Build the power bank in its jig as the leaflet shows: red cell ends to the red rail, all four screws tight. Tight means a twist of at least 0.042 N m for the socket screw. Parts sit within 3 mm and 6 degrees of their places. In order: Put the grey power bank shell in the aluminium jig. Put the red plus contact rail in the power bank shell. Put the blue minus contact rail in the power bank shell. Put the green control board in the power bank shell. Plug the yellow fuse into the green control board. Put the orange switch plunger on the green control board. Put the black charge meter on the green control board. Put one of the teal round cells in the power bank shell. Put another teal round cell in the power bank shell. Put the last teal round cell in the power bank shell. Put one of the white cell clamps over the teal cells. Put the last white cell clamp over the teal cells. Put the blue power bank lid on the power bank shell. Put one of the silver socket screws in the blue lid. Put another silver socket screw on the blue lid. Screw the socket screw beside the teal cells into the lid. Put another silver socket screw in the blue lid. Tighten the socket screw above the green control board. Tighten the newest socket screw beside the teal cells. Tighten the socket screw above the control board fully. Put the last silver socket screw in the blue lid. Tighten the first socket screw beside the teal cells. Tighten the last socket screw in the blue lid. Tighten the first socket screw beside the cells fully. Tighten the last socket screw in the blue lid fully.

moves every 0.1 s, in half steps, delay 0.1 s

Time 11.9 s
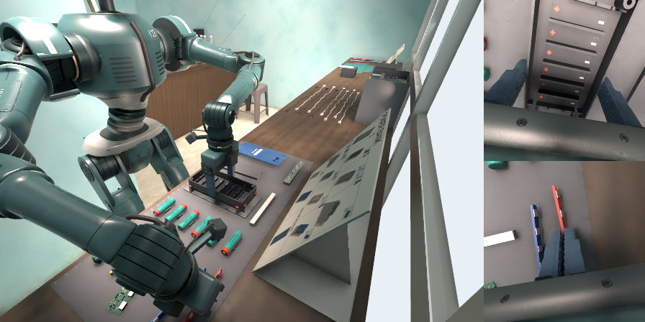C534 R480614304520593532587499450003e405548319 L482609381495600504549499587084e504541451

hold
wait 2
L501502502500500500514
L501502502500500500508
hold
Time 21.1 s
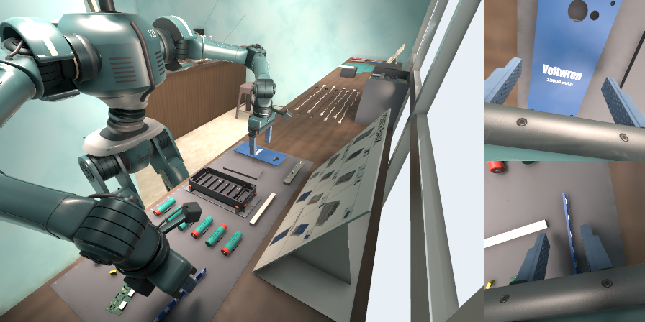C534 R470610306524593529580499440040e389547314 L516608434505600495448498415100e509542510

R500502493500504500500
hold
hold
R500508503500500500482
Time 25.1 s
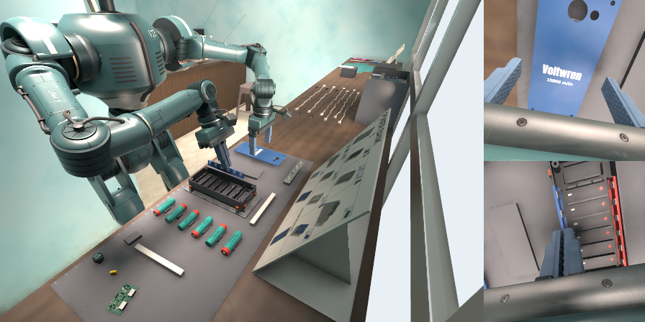C534 R487600390531593479447499415002e429553336 L516608434505600495448498415100e509541510

R498518497504500509500
R498524497503500508500
R499524498
R500518500
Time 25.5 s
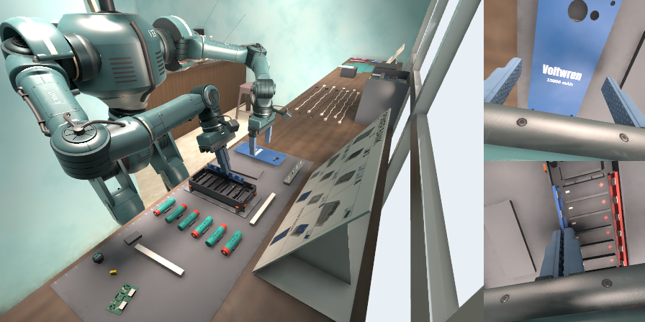C534 R486605389527595481447498415002e428555336 L516608434505600495448498415100e509541510

R503512500
R504506499
R506502498
R503500498
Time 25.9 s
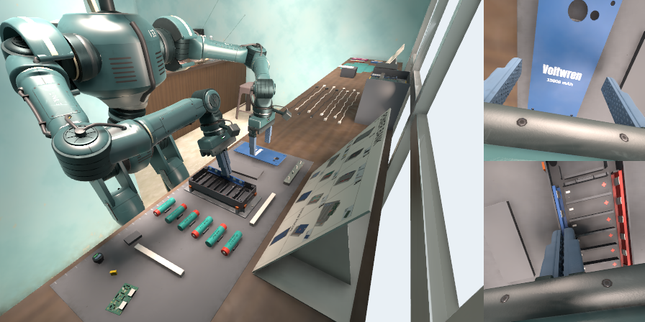C534 R487606389527594481447498415002e428555337 L516608434505600495448498415100e509541510

hold
hold
R502500499500500500514
R502500499500500500507
hold
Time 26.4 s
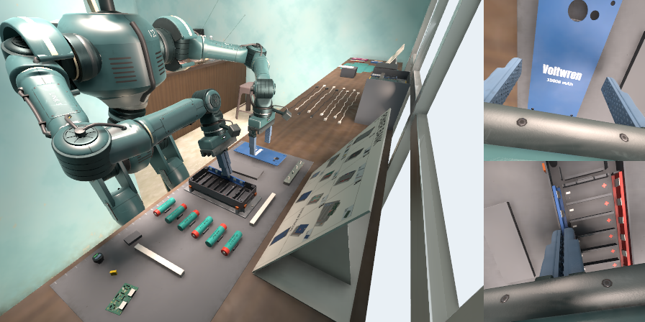C534 R487606389527595482447498415008e428555337 L516608434505600495448498415100e509541510

hold
hold
R500498500
R502496503
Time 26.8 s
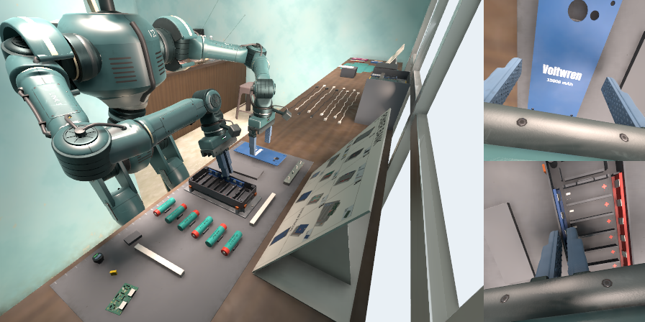C534 R487606389527595482447498415009e428555337 L516608434505600495448498415100e509541510

R504498509500500500505
R506500511
hold
R501500502500500500497
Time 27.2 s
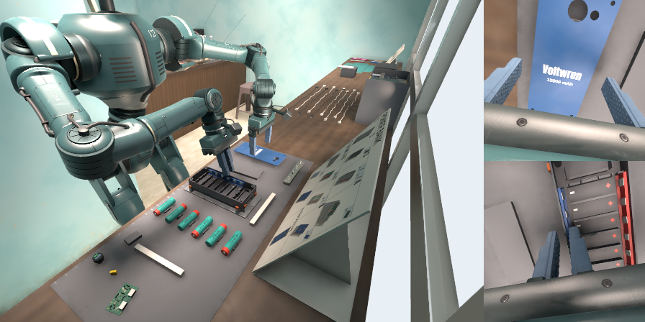C534 R488606391527595482447498415014e429555338 L516608434505600495448498415100e509541510

hold
hold
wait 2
R498506501
R498512501
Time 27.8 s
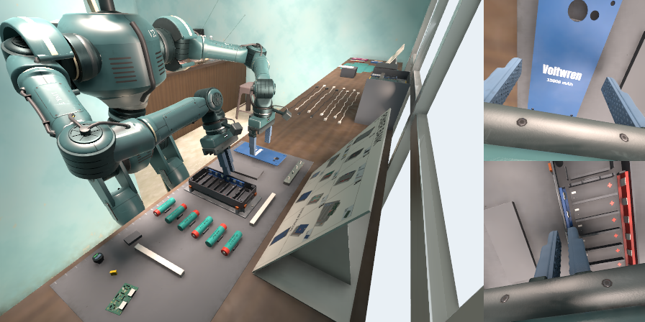C534 R488606391527595482448498415011e429555338 L516608434505600495448498415100e509541510

R500514500
R500510500
R500506500
R499506498
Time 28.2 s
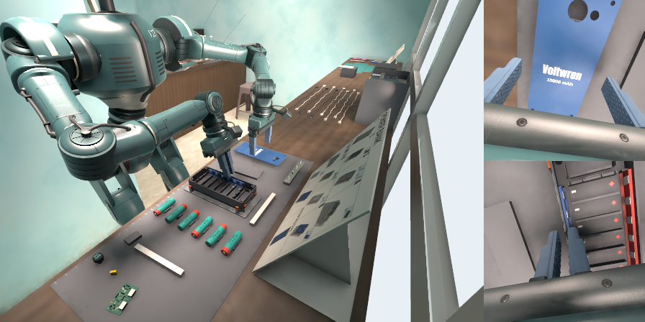C534 R488608391527594481447498415011e429556338 L516608434505600495448498415100e509541510

hold
hold
R499490498
R499476498
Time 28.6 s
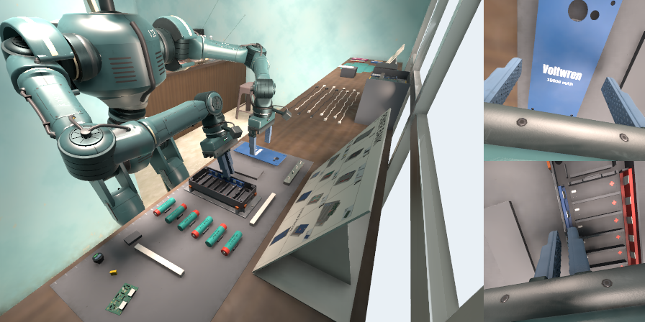C534 R488608391527594481448498415011e429556338 L516608434505600495448498415100e509541510

R498472494
R494482485501500502540
R481490462501498504540
R466496435502494506540
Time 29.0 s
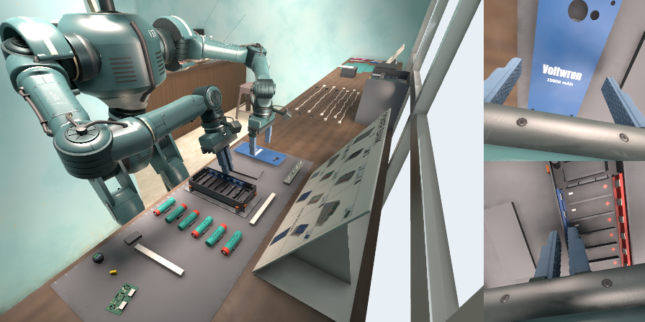C534 R487604388526595482448498415018e427554335 L516608434505600495448498415100e509541510

R451498409504492509540
R441500392504492512533
R436502383504490512500
R433504382504490512500
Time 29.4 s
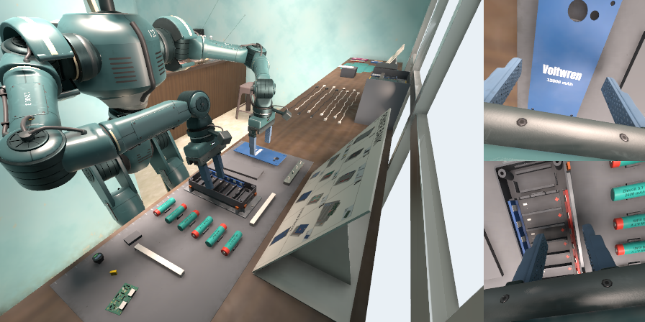C534 R476603369521597486453497412054e408551321 L516608434505600495448498415100e509541510

R432504381504490512500
R433504382504490512500
R434512380506492511500
R435518381506492511500
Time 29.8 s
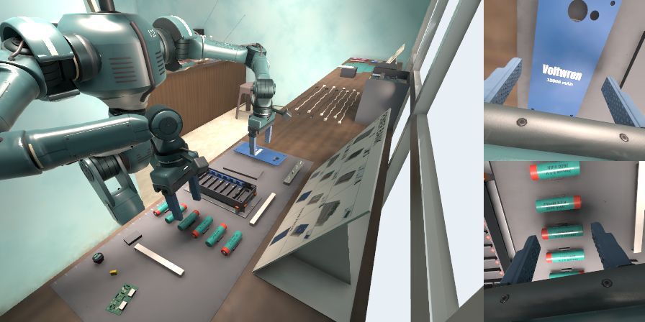C534 R462604344514599490460497409064e386546314 L516608434505600495448498415100e509541510

R433520382504490512500e420476490
R435518384503490510500e434474495
R438516389504492509500
R442516401504492509500
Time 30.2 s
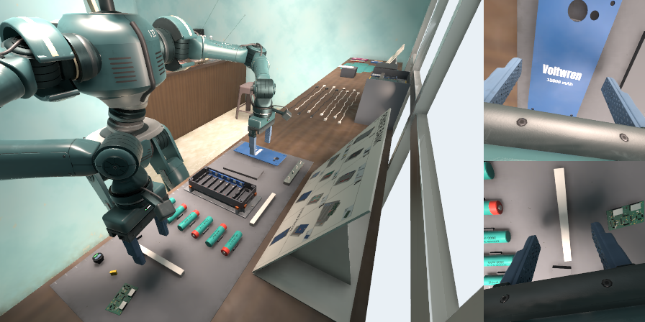C534 R448608319507600494466497406064e371541313 L516608434505600495448498415100e509541510

R458512424503494508500
R475508454501496504500
R489502478
hold
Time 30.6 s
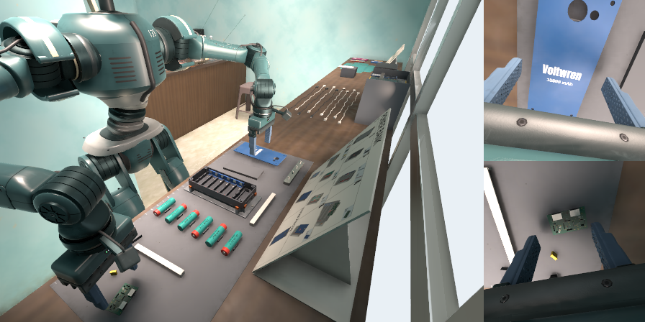C534 R440610305503600497470498405064e368541313 L516608434505600495448498415100e509541510

R500500500500500500500
hold
R500502500
R501512502
R502522503500498500500
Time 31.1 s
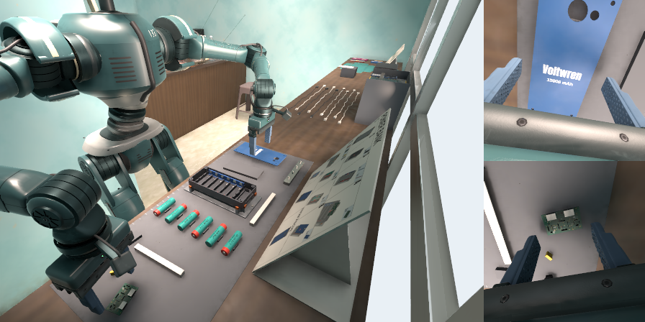C534 R440611305503600497470498405064e368541313 L516608434505600495448498415100e509541510

R501530502
R500532500
R500528500
R503520500
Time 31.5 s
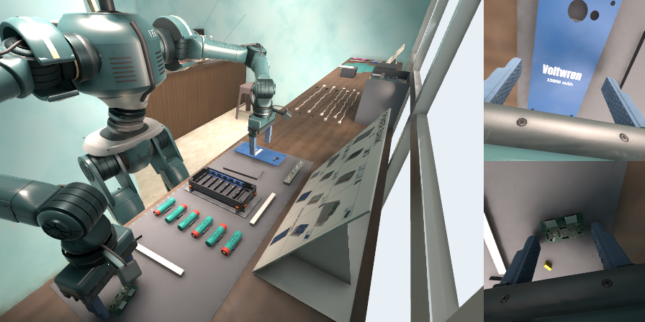C534 R440617305503600497471498404064e369543313 L516608434505600495448498415100e509541510

R501512502
R498508501
hold
hold
R498506501500500500483
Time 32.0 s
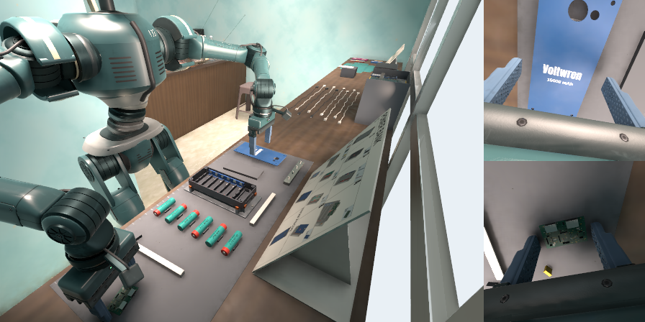C534 R440618305503600497471498404064e369543313 L516608434505600495448498415100e509541510

hold
hold
R499506498
hold
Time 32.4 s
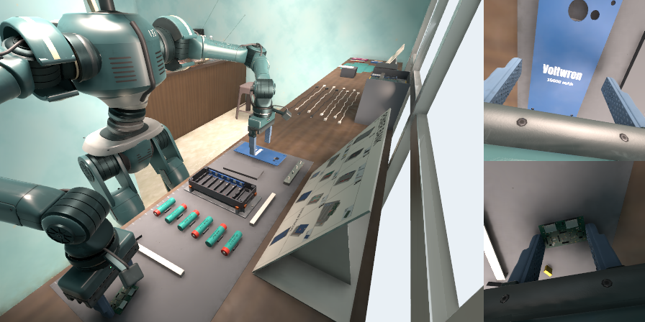C534 R440618305503600497470498404051e369543313 L516608434505600495448498415100e509541510

hold
R499506498500500500495
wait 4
R499490498
R500470500
R507442510
R517428522500502500500
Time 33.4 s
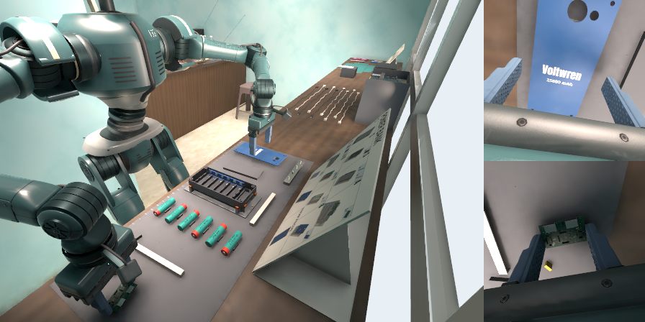C534 R440612306503600497471498404051e368542313 L516608434505600495448498415100e509541510

R539442545501506502500
R561468567501508502500
R577488588500510500500e577508499
R583494600500510500500e589512505
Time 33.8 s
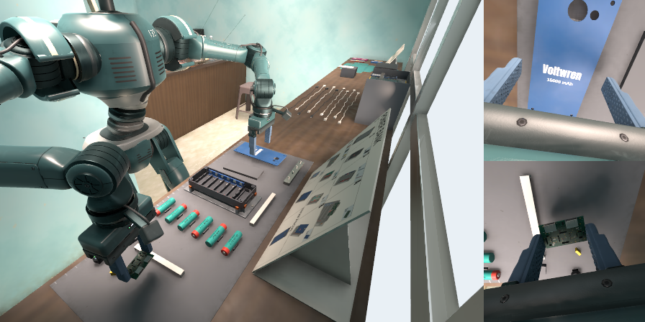C534 R452604319503600497465498406051e378542312 L516608434505600495448498415100e509541510

R586498603500510500500
R587502602500510500500
R590502602500512500500
R590500602502512499500
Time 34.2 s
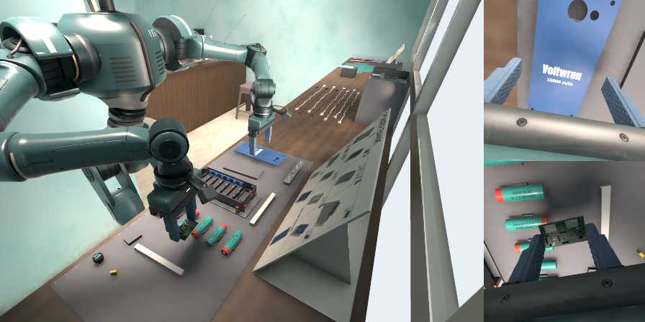C534 R470604341502600497458498409051e400546317 L516608434505600495448498415100e509541510

R589502603500512497500
R583504603499510498500
R581502600500510500500
R575498589500510500500
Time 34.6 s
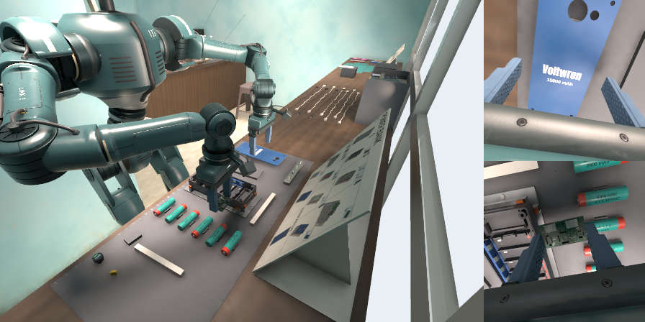C534 R488604362501600497451498413051e422549329 L516608434505600495448498415100e509541510

R557498565
R536498541500504497500
R517500520
hold
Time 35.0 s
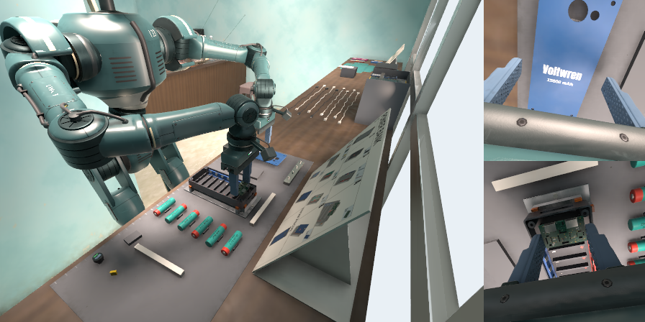C534 R497604372502600496448498415051e431549337 L516608434505600495448498415100e509541510

R500500500
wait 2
R499502498
R500506497
R502516499500498500500
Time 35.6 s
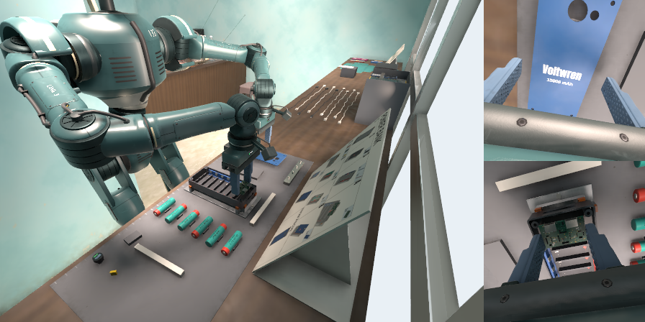C534 R497604372502600497448498415051e431549337 L516608434505600495448498415100e509541510

R500526500
R500526500
R502518499
R503512498
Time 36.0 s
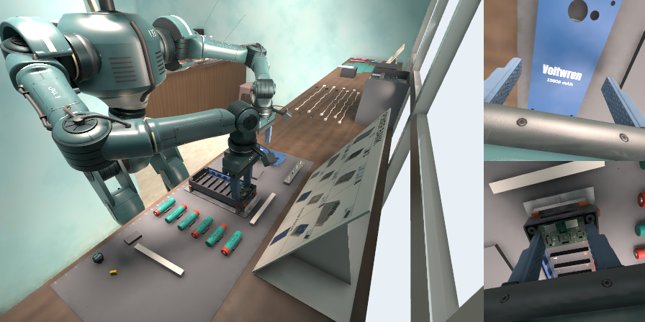C534 R497609372502600497448498414051e431551337 L516608434505600495448498415100e509541510

R503508498
hold
hold
R501500502
hold
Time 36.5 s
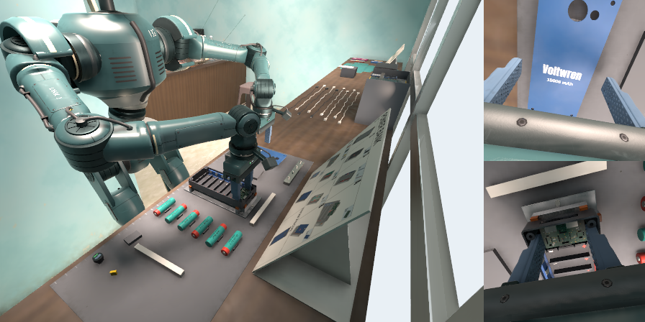C534 R497610372502600497448498414051e431551338 L516608434505600495448498415100e509541510

R501500502
hold
hold
R500500500500500500514
R500500500500500500504
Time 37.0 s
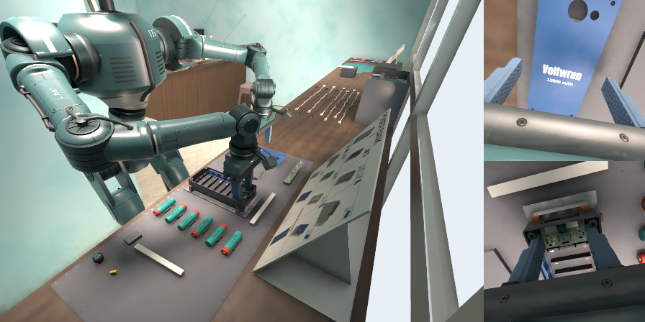C534 R498610372502600497448498414051e431551338 L516608434505600495448498415100e509541510

R500498500
R502494499
R500494500
R497496500
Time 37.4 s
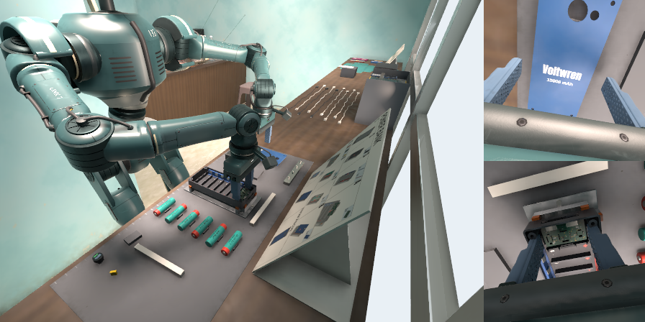C534 R498609372502600497448498414055e431551338 L516608434505600495448498415100e509541510

hold
hold
hold
R500500500500500500473
hold
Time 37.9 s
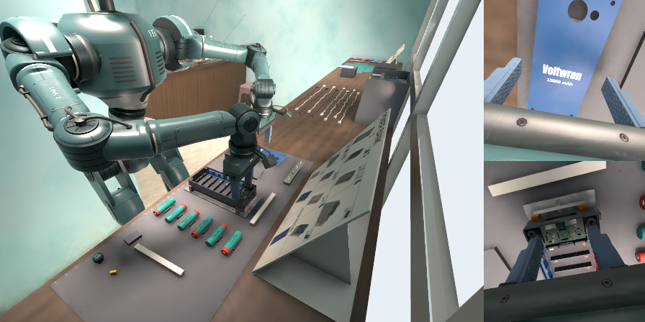C534 R497609372502600497448498414055e431551337 L516608434505600495448498415100e509541510

hold
hold
hold
hold
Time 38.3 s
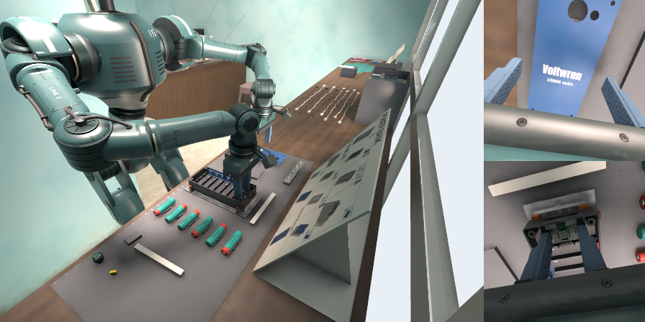C534 R497609372502600497448498414028e431551337 L516608434505600495448498415100e509541510

R500504500
R500506500
R500508500
R500506500
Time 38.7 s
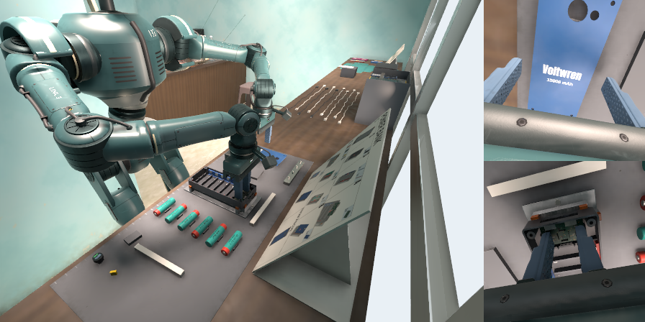C534 R497610372502600497448498414028e431551337 L516608434505600495448498415100e509541510

R500508500
hold
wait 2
R501492502
R500476503
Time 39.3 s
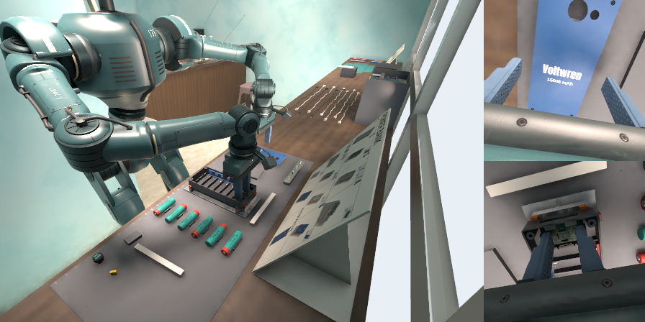C534 R497610372502600496448498414029e431551337 L516608434505600495448498415100e509541510

R498464501500500500500
R495464496
R482478483500494500500
R464494469500488500496
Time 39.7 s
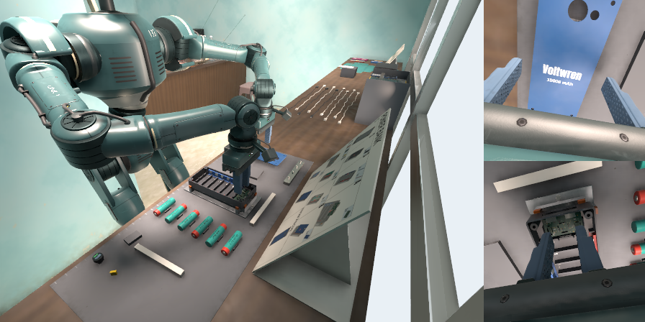C534 R497603372502600496449498414028e430548335 L516608434505600495448498415100e509541510

R440502448500480500500
R422502434500474500500
R409500423501470502500
R403498418501468502500
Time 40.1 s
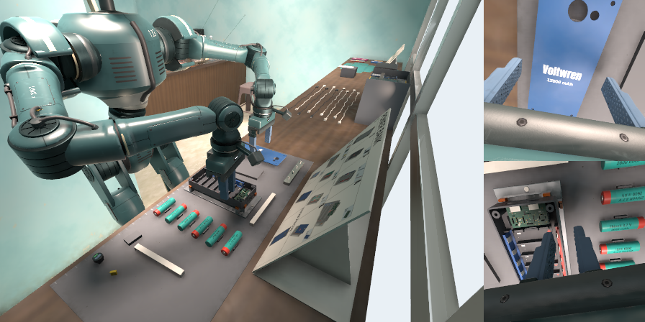C534 R483603360503600497463498407024e414548323 L516608434505600495448498415100e509541510

R403498418500468500500
R404502420498468501500
R405508421500468503500
R405516421500468503500
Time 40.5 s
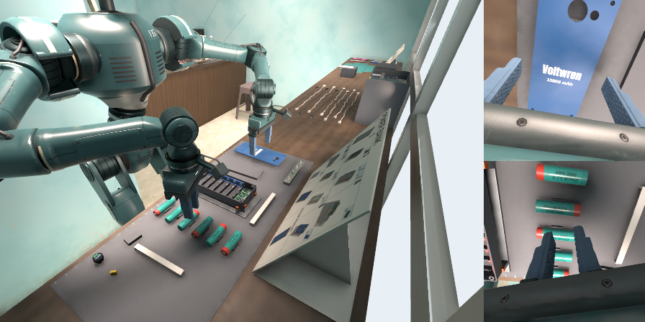C534 R462603343504600497486498401024e391545314 L516608434505600495448498415100e509541510

R404522420501468502500
R404524417500468500500
R411522419500470500500
R421518429500474500500
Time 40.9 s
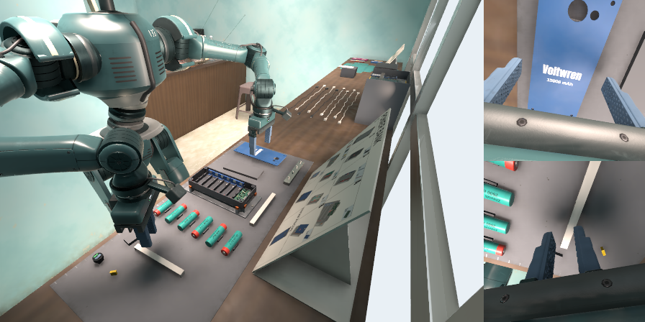C534 R442608325504600498509498400024e368541313 L516608434505600495448498415100e509541510

R444514450501482502500
R466510468498488501500
R485504486 L500500500
hold
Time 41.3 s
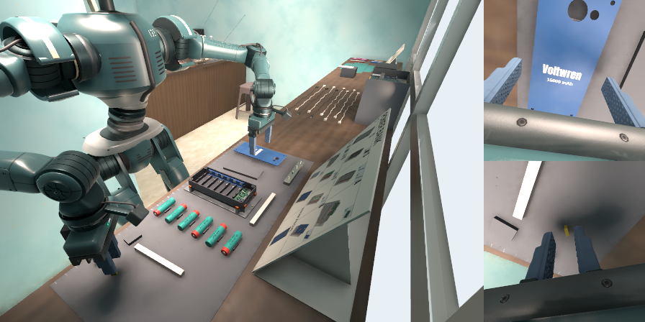C534 R432610315504600499521498402024e360538314 L516608434505600495448498415100e509541510

hold
hold
R498502501
R497508502
R497518500
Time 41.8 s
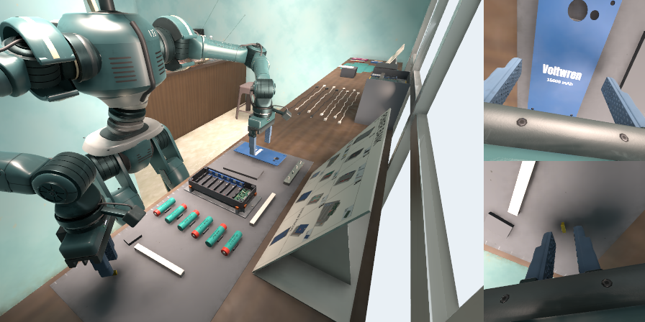C534 R431611316504600498521498402024e360539314 L516608434505600495448498415100e509541510

R499528498
R500526500
R501518502
R501510502
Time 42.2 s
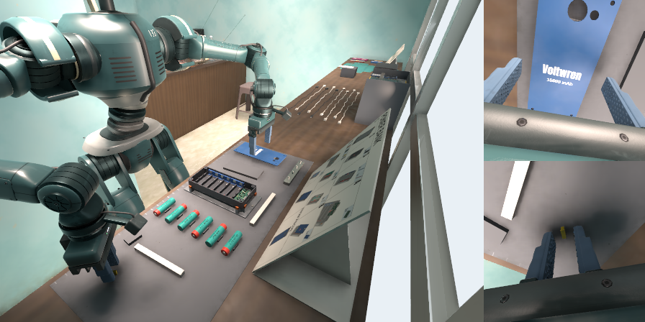C534 R431616315504600498521498402024e360540314 L516608434505600495448498415100e509541510

R500508500
R500504500
hold
R500500500500500500476
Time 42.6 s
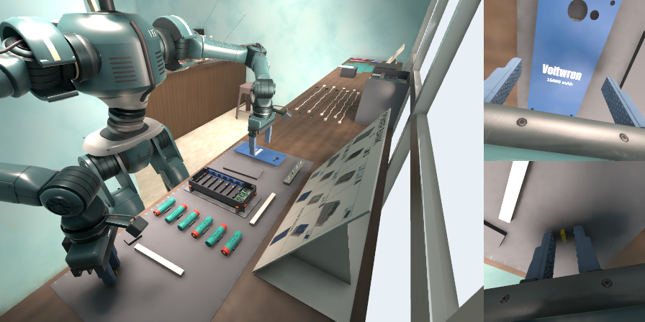C534 R431617316504600498521498402024e361540314 L516608434505600495448498415100e509541510

hold
hold
hold
hold
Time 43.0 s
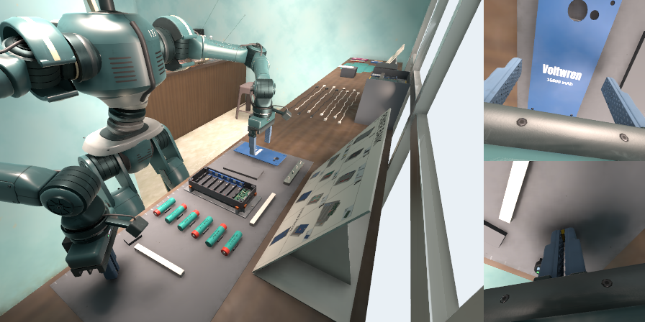C534 R431617316504600498521498402004e361540314 L516608434505600495448498415100e509541510

hold
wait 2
R498486501
R500470503
R505446506500502500500
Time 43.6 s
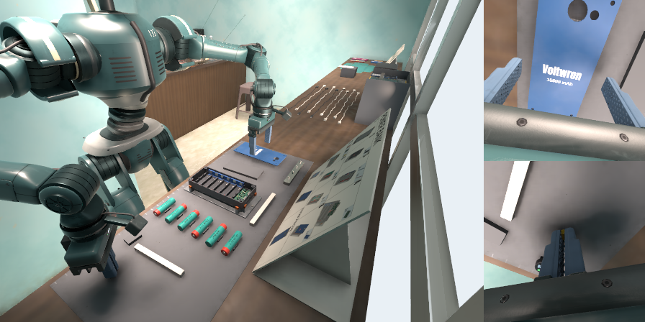C534 R431614316504600498521497402004e360539314 L516608434505600495448498415100e509541510

R514434512501504502500
R535444529501510502500e531488491
R556466548500518500500e557500489
R578484566500524500500e581518491
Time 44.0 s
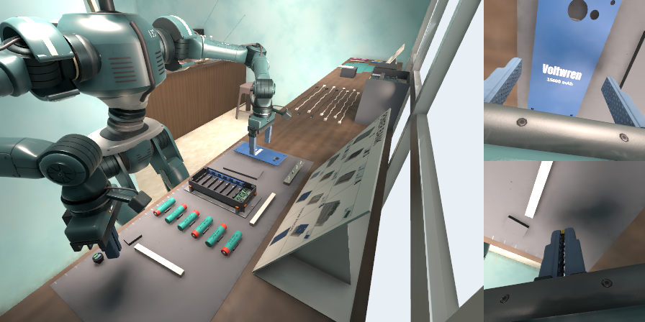C534 R438603322504600498513498401004e366538313 L516608434505600495448498415100e509541510

R586496578500528500500e599530498 L500500500
R591500584500530500500e608524503
R590500582500530500500e610522512
R592498581500530500500e611520521
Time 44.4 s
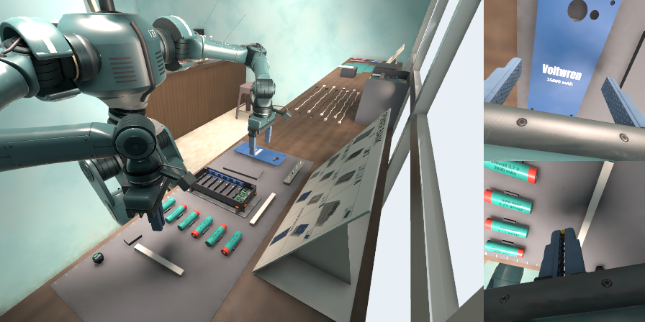C534 R456602339502600498492498400004e388543313 L516608434505600495448498415100e509541510

R594498581500530497500
R596500580500530497500
R596500580500530500500
R595498579500530500500
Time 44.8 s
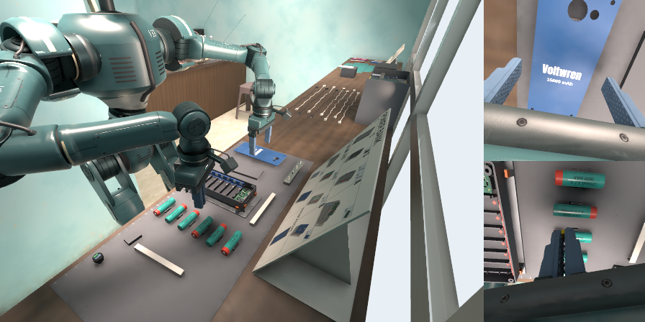C534 R477602356502600497471498404004e411547322 L516608434505600495448498415100e509541510

R592498578499528498500
R586500573500526497500
R578502566500524497500
R558502546499518498500
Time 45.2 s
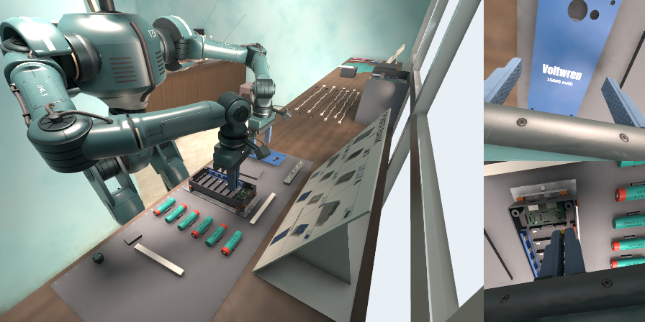C534 R495602372502600497453498412004e430548335 L516608434505600495448498415100e509541510

R535502529499512498500
R517500512
R505500504
hold
